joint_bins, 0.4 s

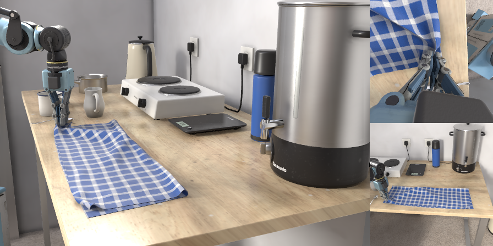R joints -19 -9 108 0 89 92, 681 147 917, 0 1 -100, -96 -29 0, 2. Camera 1556 -955 1273, -36 89 -26, 93 38 0

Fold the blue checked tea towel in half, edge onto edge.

127 132 129 127 127 129 46
